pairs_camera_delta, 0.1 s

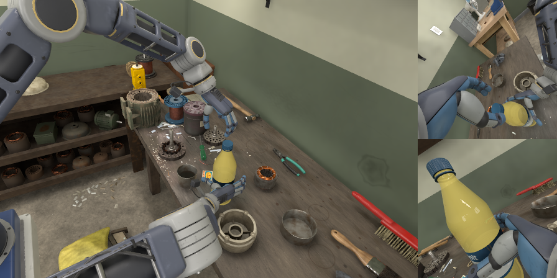R 49 132 922, -4 -47 88, 100 -2 4, 81, tips 13 -29 91, 18 110 90, 3 108 93, -11 109 90. L 25 -30 763, -5 79 61, -90 -30 31, 50, tips 13 -8 104, 20 -71 105, 5 -71 105, -8 -34 55. Camera 768, 6 -79 -61

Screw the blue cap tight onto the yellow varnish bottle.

R: position x=+1 y=+11 z=-20 thumb thumb_x=+0 thumb_y=-2 thumb_z=-3 index index_x=+0 index_y=+1 index_z=-1 middle middle_x=+0 middle_y=+2 middle_z=-1 ring ring_x=+0 ring_y=+2 ring_z=-2 | L: position x=-17 y=-4 z=-21 rotation rx=+0.2 ry=-3.6 rz=-2.7 grip=+1 thumb thumb_x=+0 thumb_y=+0 thumb_z=+0 index index_x=+0 index_y=+0 index_z=+0 middle middle_x=+0 middle_y=+0 middle_z=+0 ring ring_x=+0 ring_y=+0 ring_z=+0
